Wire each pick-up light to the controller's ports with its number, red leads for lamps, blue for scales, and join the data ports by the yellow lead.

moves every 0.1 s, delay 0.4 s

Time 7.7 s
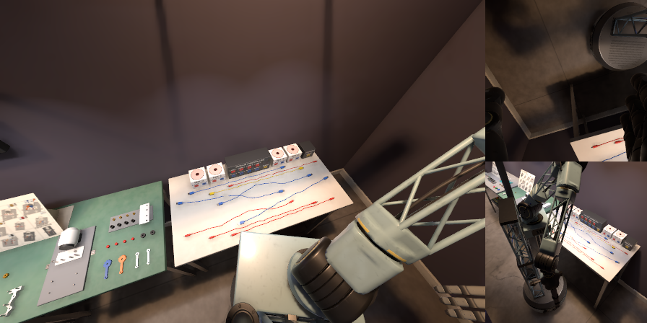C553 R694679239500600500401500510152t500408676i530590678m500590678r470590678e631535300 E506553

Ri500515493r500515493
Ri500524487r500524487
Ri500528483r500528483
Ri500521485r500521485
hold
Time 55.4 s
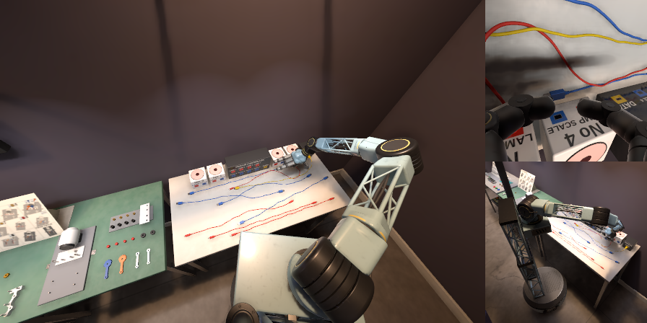C553 R581755430458591507413462469025t500475658i530624658m500523660r470623659e643615345 E506553

R454509501507496495500e451487528
R464511504506497496500e449490526
R470514505505497497500
R478519504505498497500
R487521504504498498500
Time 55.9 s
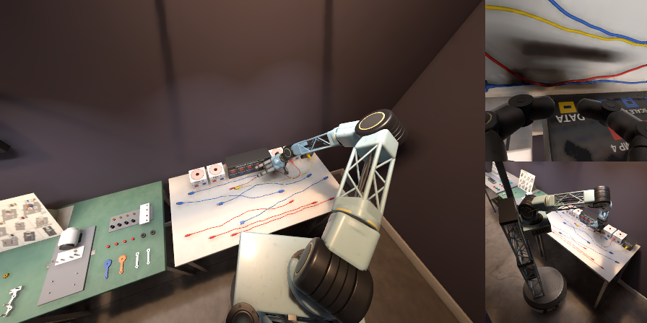C553 R549758426469593519412479457025t500475658i530625657m500523660r470623659e619600360 E506553

R494514503
hold
hold
hold
hold
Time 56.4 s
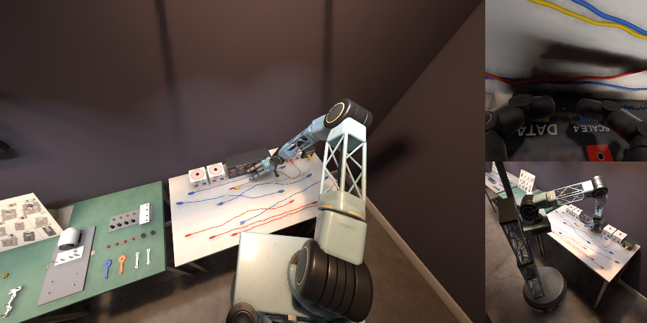C553 R541766427471593524413484453025t500475658i530625657m500523660r470623659e597598370 E506553

hold
hold
R501500500
R501500500
hold
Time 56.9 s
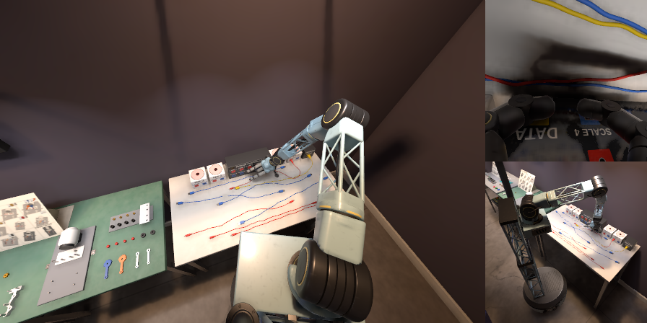C553 R541766428471593524413485453025t500475658i530625657m500523660r470623659e595598370 E506553

hold
hold
R499503500
R500506499
R500507499499500499500
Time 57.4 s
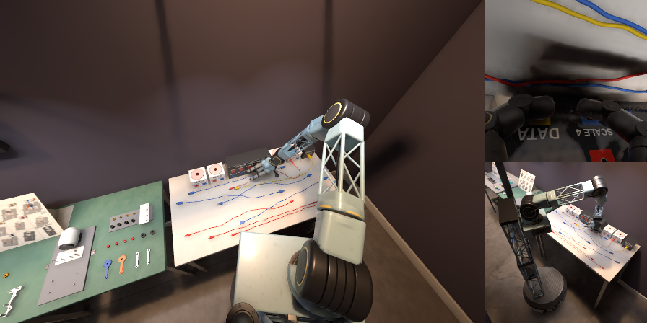C553 R541766428471593524413485453025t500475658i530625657m500523660r470623659e596598370 E506553

R500507499
R499507500
R500508498
R503505491
R507502480
R510499469
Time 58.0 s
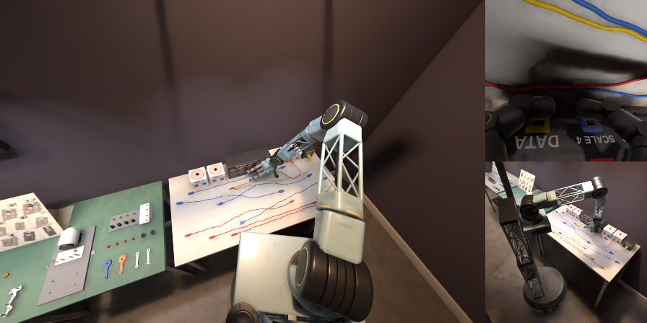C553 R541769427472593523413485453025t500475658i530625657m500523660r470623659e595601371 E506553

R511500463
R512499461500500500500e469483502
R513500460e478489501
R514499460e481490500
R513501460e482494501
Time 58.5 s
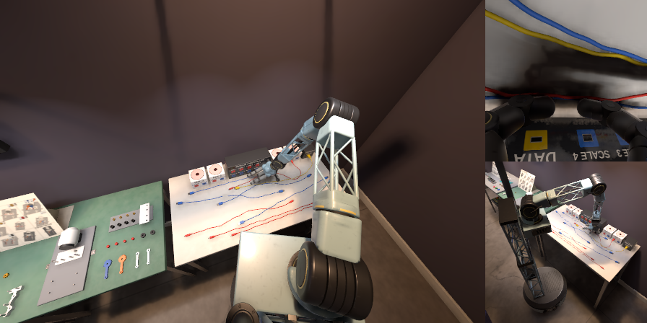C553 R544770418471593523413485454025t500475657i530625657m500523660r470623659e581594373 E506553

R512501460
R513500460
R514500460
R512500461
R510500466
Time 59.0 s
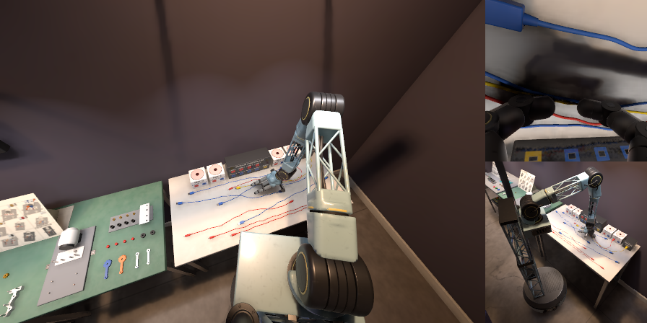C553 R550771399471593523413485454025t500475658i530625657m500523660r470623659e571590374 E506553

R509499473
R506491486500501500500
R505483499499505499500
R507479515499511498500
R511482526499517497500
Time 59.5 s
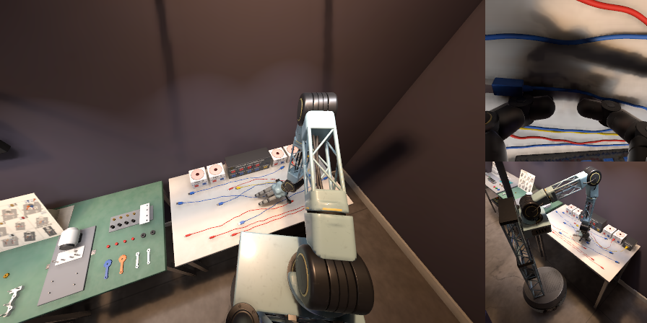C553 R557770380472593523413485454025t500475658i530625657m500523660r470623659e568591374 E506553

R516489536498522496500
R519494541497524495500
R520498544497525495500
R520500543497525495500
R519503540497523496500
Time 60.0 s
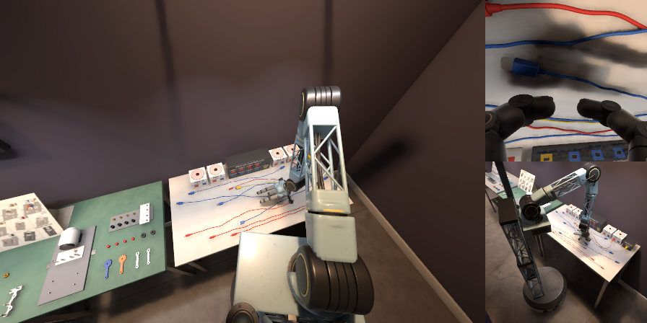C553 R561763385479594527406487470025t500475658i530625657m500523660r470623659e567582371 E506553

R517504537497521497500
R514506529498515497500
R510507521499510498500
R505505510
hold
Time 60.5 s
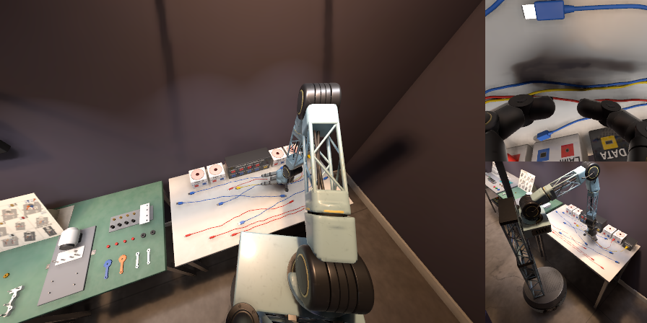C553 R571763405497596526401494511025t500475658i530625657m500523660r470623659e566582371 E506553

R501500500
hold
hold
hold
R494494494500498500500
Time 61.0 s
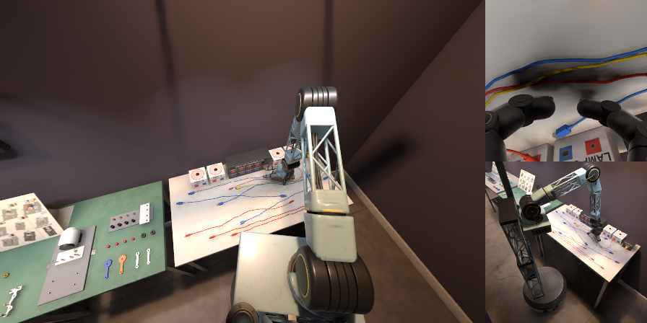C553 R575765413502597524403496524025t500475658i530625657m500523660r470623659e565585373 E506553

R487489490501494501500
R475485495503487502500
R466485505504481504500
R461488516505476505500
R461493523505475506500
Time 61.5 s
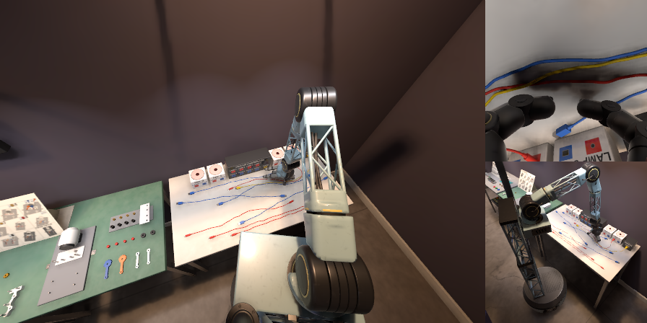C553 R573764411501597525403496522025t500475658i530625657m500523660r470623659e563582372 E506553

R463501530504477506500
R468510532502481506500
R478519525501489504500
R489523515501496503500
R495516506
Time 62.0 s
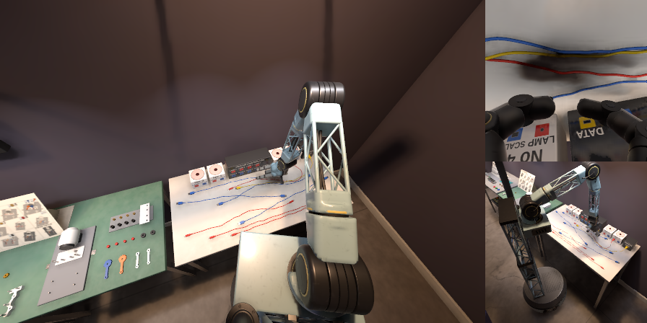C553 R556758417485594529402489486025t500475658i530625657m500523660r470623659e572581371 E506553

R499507502
Rr500502498
hold
Rr500503497
hold
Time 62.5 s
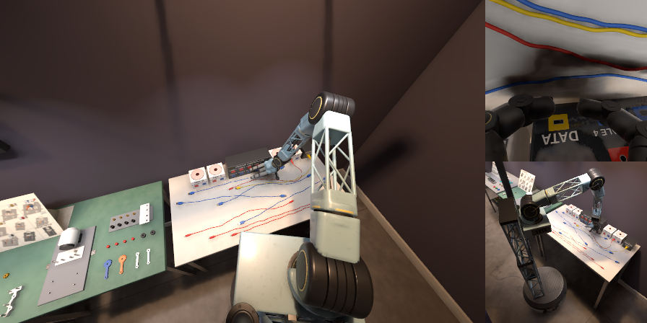C553 R547766426476593528405484472025t500475658i530625657m500523660r470623658e582592373 E506553

hold
R500501499
R501502497r500506494
R502502496r500503496
R502502496
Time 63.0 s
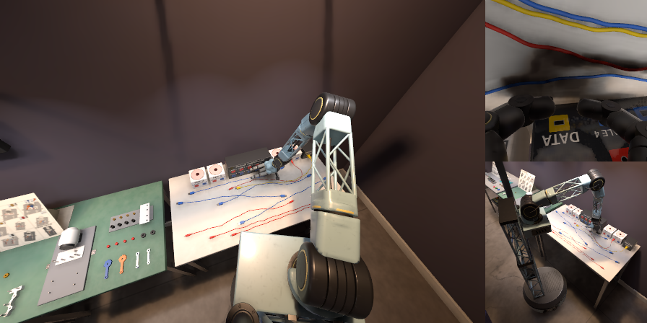C553 R547766426476593529405484472025t500475658i530625657m500523660r470624658e581592373 E506553

R501502496r500501499
R501503496r500501499
R501504497
R501505499r500503497
R500505500
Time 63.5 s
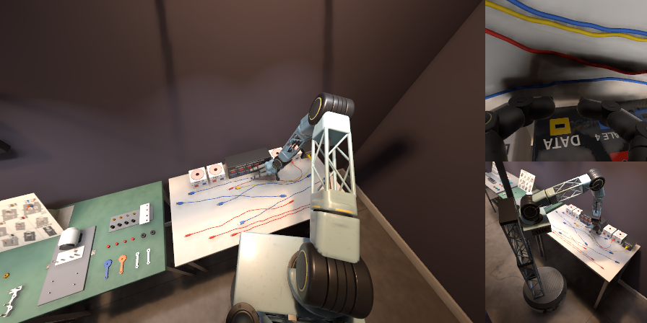C553 R548767424476593529405484473025t500475658i530625657m500523660r470623659e581592373 E506553

R500505500
R500505500
R500506500
R499506500
R499506500
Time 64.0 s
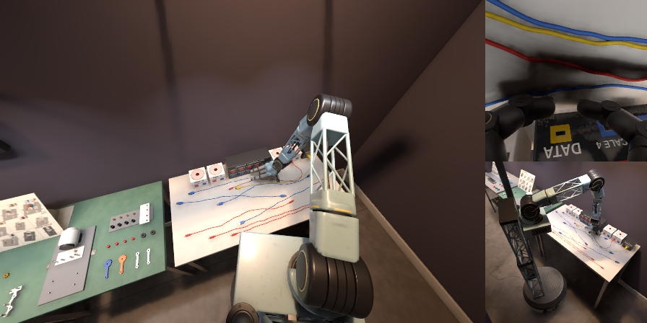C553 R548769424476593528405484473025t500475658i530625657m500523660r470622659e580594374 E506553

R500500500t500500501
R499499499
hold
hold
Rt500500501
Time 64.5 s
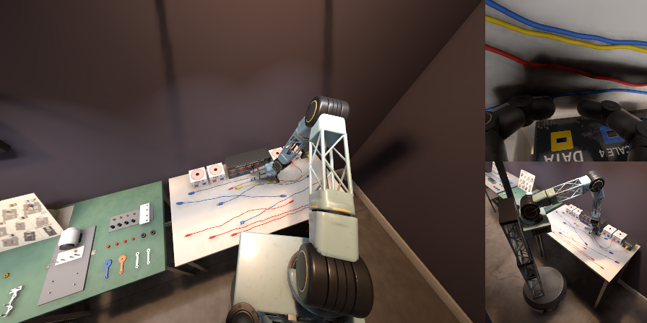C553 R548771424477593529405485473024t500476657i530625657m500523660r470622659e579596374 E506553

hold
R500500499
R503500491
R506500481
R509500470
R512500464
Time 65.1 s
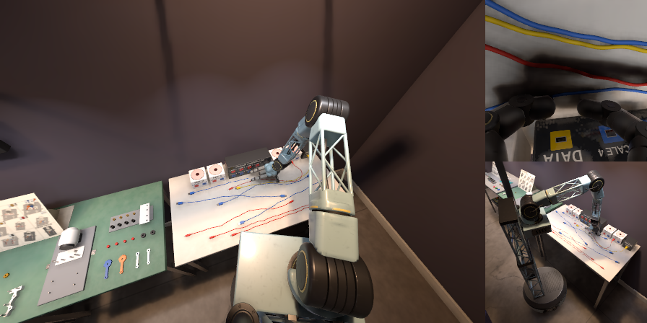C553 R548771423476593529405484473024t500475658i530625657m500523660r470622659e579595374 E506553

R514500461
R514500460t500499500
R513500459
R512500460
R511500465
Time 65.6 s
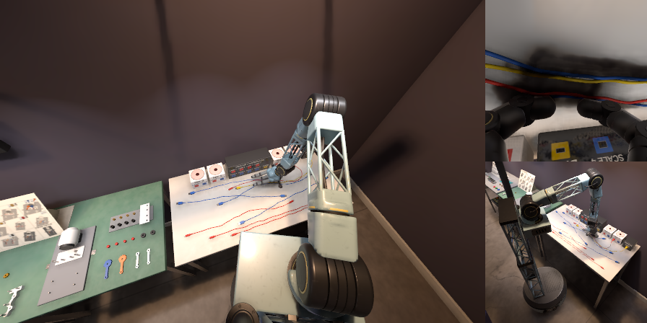C553 R553771409476593529405484473024t500476658i530625657m500523660r470622659e574592374 E506553

R510500473
R507492485500502499500
R505483497499505499500
R509478513498511497500
R518482523497518496500
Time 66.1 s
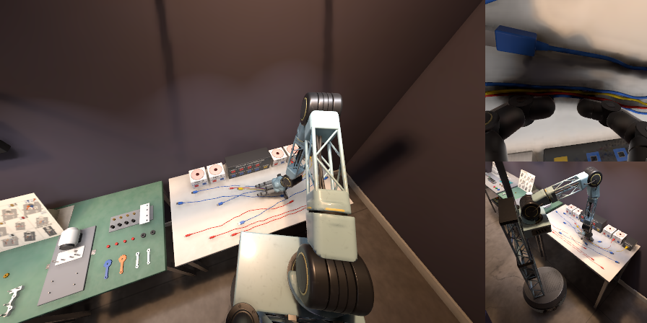C553 R559771391476593529405484473025t500475658i530625657m500523660r470622659e571590374 E506553

R525489533496523495500
R529496537496525495500
R529500538496524495500
R527503535496523496500
R522506528496517497500
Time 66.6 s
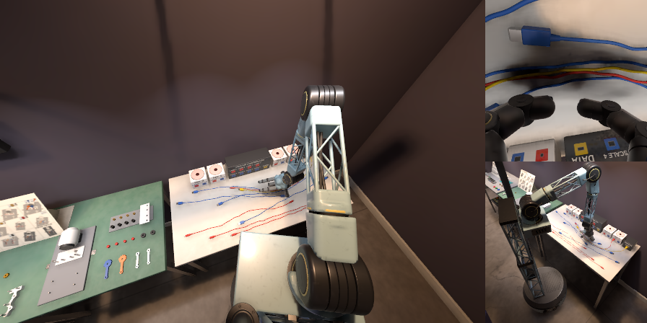C553 R566763398488595530401489496025t500475658i530625657m500523660r470623659e569582371 E506553

R516508520497511498500
R509507511499505498500
R503503504500502499500
hold
hold
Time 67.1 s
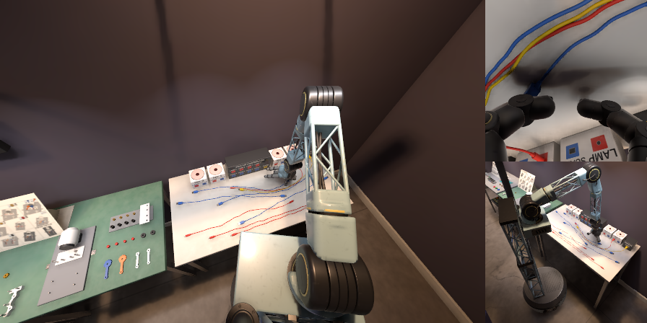C553 R578765413502597524404495529025t500475658i530625657m500523660r470623659e569585372 E506553

hold
R503495494500502500500t500497500m500503500
R507488486500505500500t500495500m500505500
R512483479500511500500
R515485477500517500500
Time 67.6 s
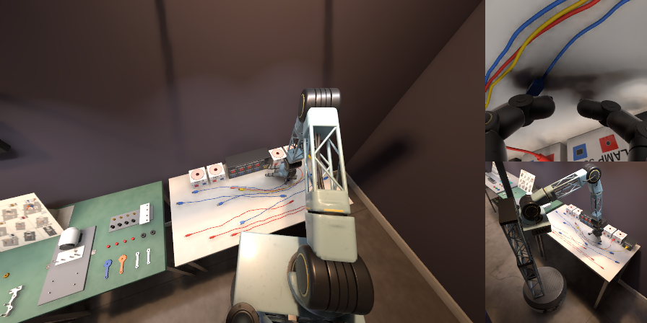C553 R579766414503597524405496531025t500475658i530625657m500523660r470623659e568586373 E506553

R516496486500520500500
R516508496500519500500
R510516507500515500500
R503516511500510500500
R499510509
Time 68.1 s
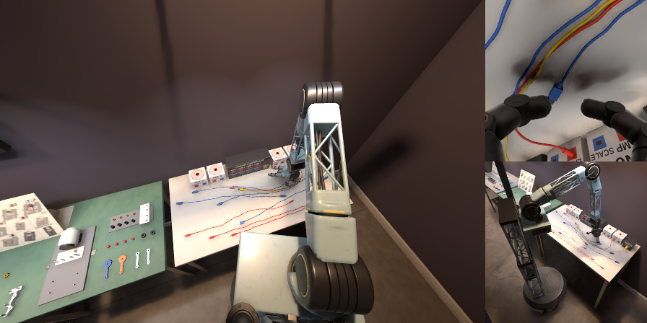C553 R585760406508597523414495550034t500470658i530625657m500528660r470623659e566580371 E506553

hold
hold
hold
hold
hold
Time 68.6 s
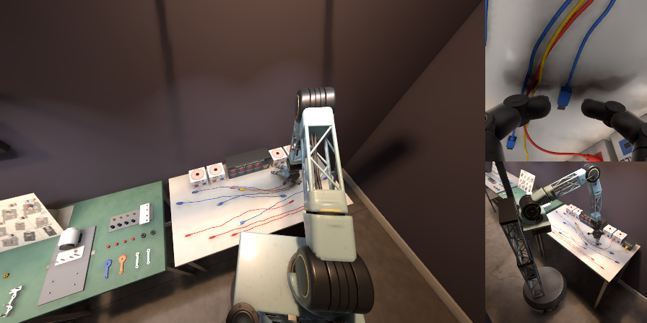C553 R588766409512597521422495563035t500470658i530625657m500528660r470623659e565586373 E506553

Rt500504500m500498500r500502498
R499502500t500505500m500495500
R499504501
R498505501500501499500t500501499m500498499
R499505501t500505497i500495504m500492496r500500499
R498505500t500501500i500499500m500499500r500503497
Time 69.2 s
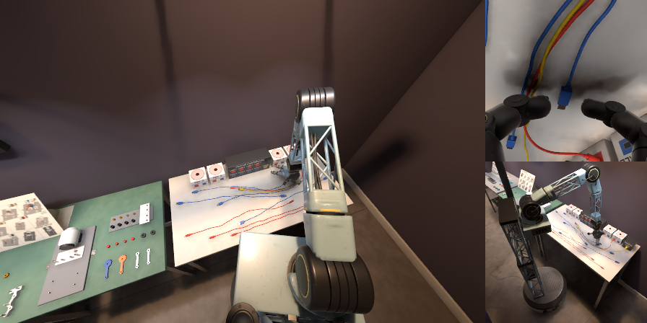C553 R588766409512597522422495563032t500471658i530625657m500527660r470622659e564586373 E506553

R500506500t500501499i500499501m500496499r500503497
R501506500t500505498i500495504m500491497r500501499
R500506499t500499501i500502499m500502502r500503497
R500506499r500503497
R500506500r500503497
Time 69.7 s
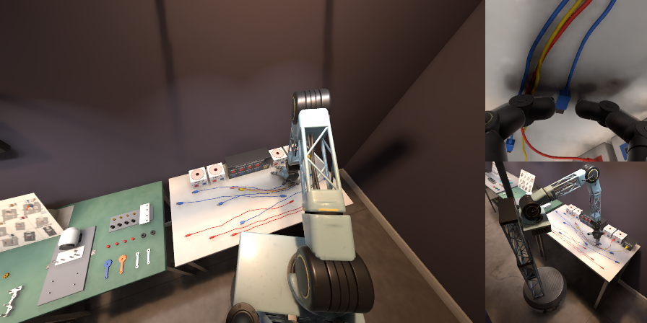C553 R587769409513597522423496563021t500476657i530622659m500520658r470619662e562589374 E506553

R500506500m500503501
R500506500
R500506500r500505496
R500505500
R500500500
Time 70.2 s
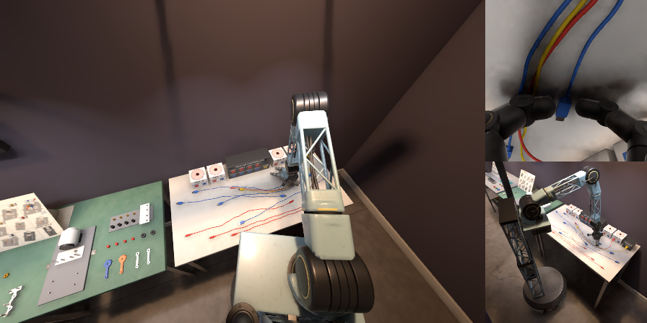C553 R587772409513597521423496563023t500475658i530625657m500522660r470616664e562592375 E506553

Rr500505496
Rr500505496
R500500500
Rt500500501
hold
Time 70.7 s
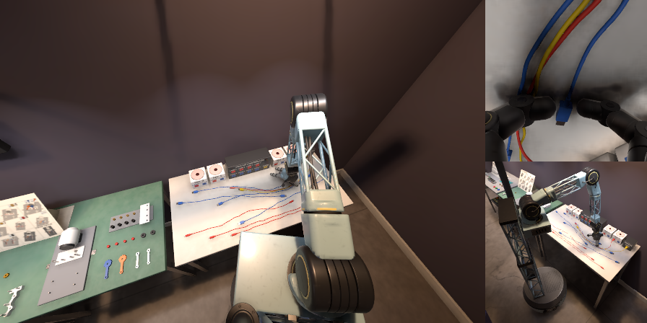C553 R587773409513597521423496563024t500475657i530625657m500523660r470621661e562592375 E506553

Rt500502501m500498500
R501501502t500505500m500495500
R502502502m500495500
R502502502m500495500
R501502501t500502501m500495500
Rt500498501m500499500
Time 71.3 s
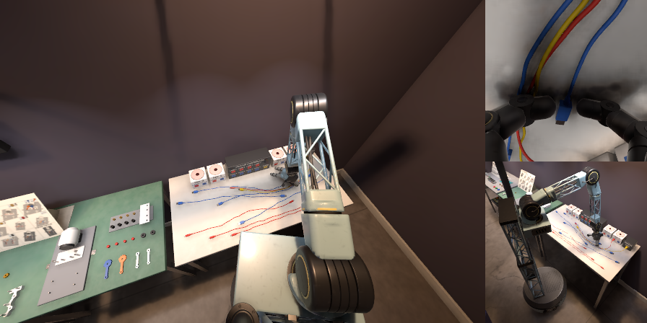C553 R587773409513597521423496563020t500477658i530625657m500521660r470623659e562592375 E506553

R500503500t500505497i500498502m500488494r500499500
Rt500513493i500494505m500478486r500496503
Rt500517490i500491508m500472481r500493506
Rt500517491m500473483r500494505
Rr500495504
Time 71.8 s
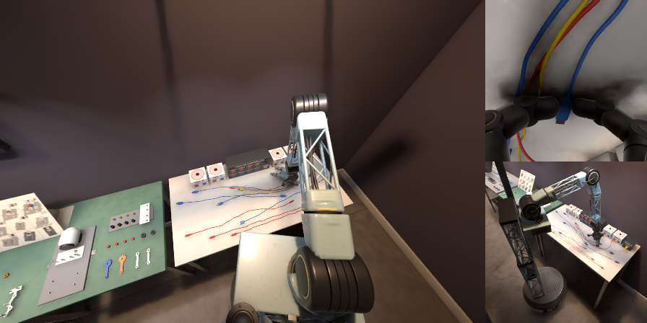C553 R588773410513597521423496563013t500480657i530624657m500516660r470622659e562593375 E506553

Rt500517491i500492507r500495503
Rt500518491i500491507m500473482r500496503
Ri500497503r500503498
R501503499499500499500i500507493
Rt500517490i500509492m500472481r500506495
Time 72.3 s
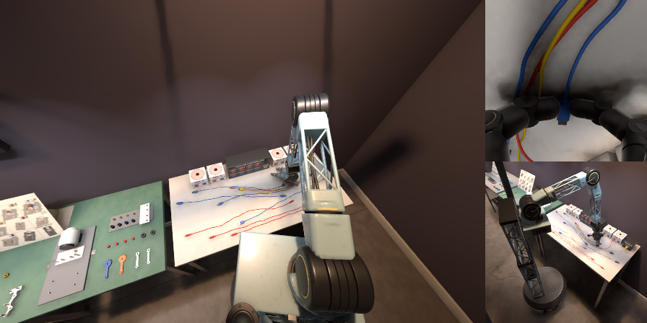C553 R588773410512597522423495563010t500481657i530622660m500514659r470610669e563593375 E506553

Rr500506495
Ri500508492r500506495
Ri500502498r500507495
Ri500499501
Ri500498502r500506495
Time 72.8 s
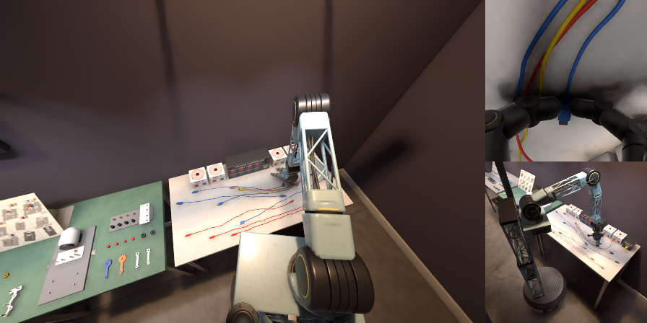C553 R588773410512597521423496563009t500482657i530625656m500515660r470611668e564593375 E506553

hold
hold
R501494500500498500500
R502485500500495500500
R506477503500491500500
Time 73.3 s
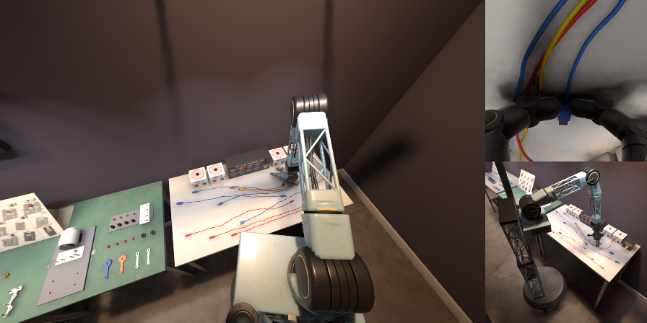C553 R588773410513597521423496563009t500482657i530625656m500515660r470615665e562593375 E506553

R510474506500487500500
R516475511500483500500
R522478515500480500500
R527484519499479500500
R530488521499479501500
R531492523500479501500
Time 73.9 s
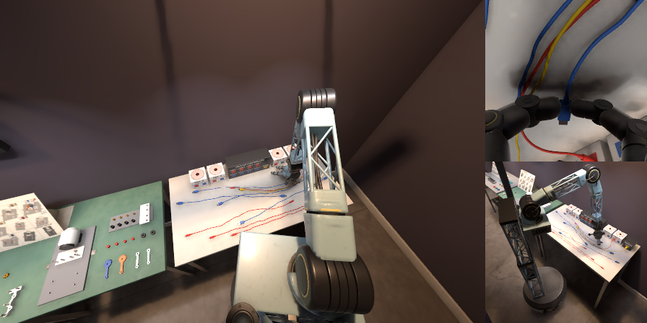C553 R590764412510597523414497552009t500482657i530625656m500515660r470615665e571583372 E506553

R532494523500479501500
R531497525500479500500e567516478
R531500526500479500500e563523478
R526504528500479501500e558531479
R523508527500479501500
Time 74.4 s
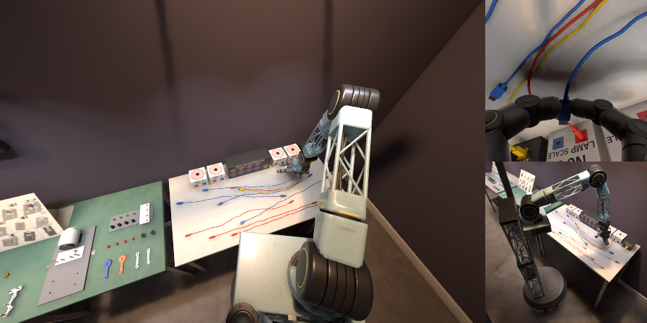C553 R603757422501597524402497517009t500482657i530625656m500515660r470615665e602582363 E506553

R516513526501480501500
R508518524501483500500
R501519520501488500500
R498517515501492500500
R499511508501495500500
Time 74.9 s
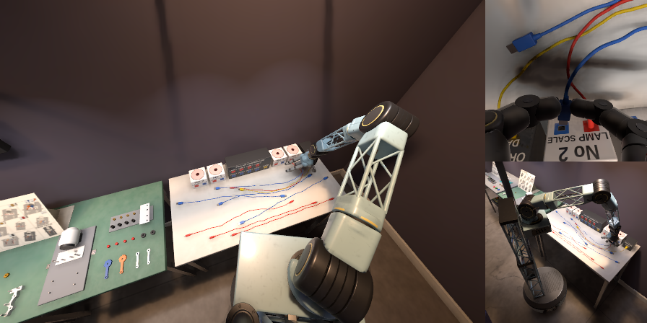C553 R616759435492597522402497480009t500482657i530625656m500515660r470615665e628598354 E506553

R499505503
hold
hold
hold
hold
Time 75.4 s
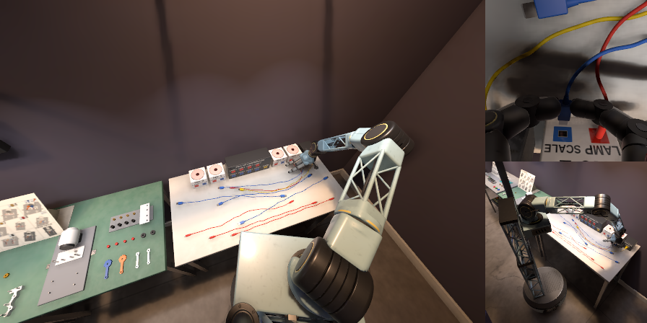C553 R617767443488597521407497463009t500482657i530625656m500515660r470615665e632611353 E506553

hold
R499500500
hold
hold
hold
R499498504500499500500
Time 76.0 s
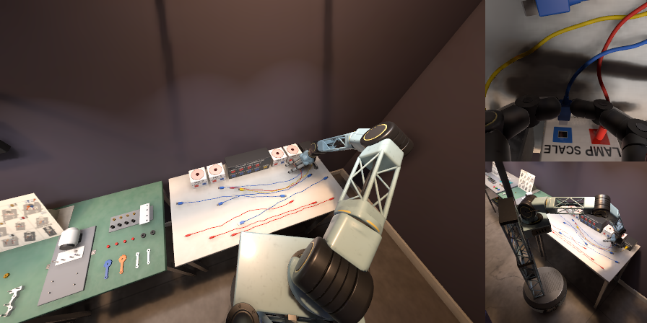C553 R617767443489597522407497463009t500482657i530625656m500515660r470615665e632611353 E506553

R497497508500498500500
R496497510
R496498510500499499500
R498499508
R498500507
R498500506
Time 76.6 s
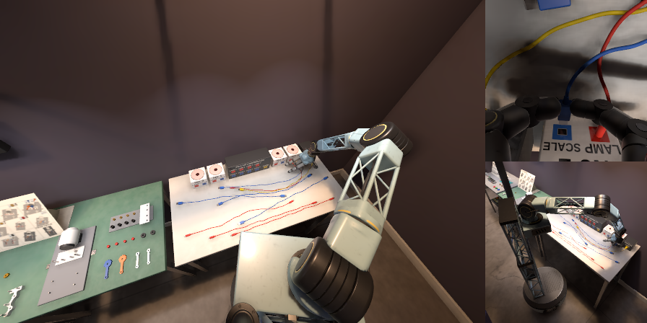C553 R616766445488597521408497462009t500482657i530625656m500515660r470615665e632612354 E506553

R498499506
R498500504
R498500504
hold
hold
